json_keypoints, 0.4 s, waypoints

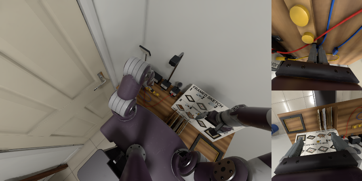R 321 -200 333, 0 0 -100, 0 100 0, 94. L 407 339 17, 9 42 -90, -98 21 0, 9. Base. Camera -12 42 930, 33 30 -90, 67 -74 0
{"right": {"points": [320.8, -200.0, 452.9, 320.5, -257.1, 332.9, 320.5, -143.1, 332.8]}, "left": {"points": [396.5, 289.1, 125.7, 393.2, 342.3, 17.3, 421.3, 336.1, 17.2]}, "base": [0.0, 0.0, 0.000]}

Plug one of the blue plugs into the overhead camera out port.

{"right": {"points": [312.9, -186.5, 393.2, 334.6, -239.6, 275.2, 331.3, -133.3, 274.7]}, "left": {"points": [386.7, 301.2, 193.5, 393.8, 352.7, 84.9, 412.8, 346.2, 84.9]}, "base": [0.0, 0.1, 0.000]}
